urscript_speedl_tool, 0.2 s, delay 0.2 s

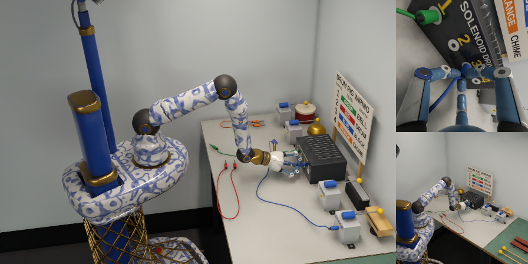R 361 1147 1526, 92 37 10, 28 -46 -84, 9, tips 0 -12 132, 14 8 132, -9 4 132. Base. Camera 1188, -3 53 85, 100 6 0

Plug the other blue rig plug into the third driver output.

speedl(in_tool([0.002, 0.002, -0.007, 0.01, -0.01, 0.01]), a=5)
rq_move(218)
set_thumb([0.000, -0.014, 0.003])
set_index([0.014, 0.012, 0.002])
set_middle([-0.012, 0.009, -0.001])
set_base([0.000, 0.000, 0.00])
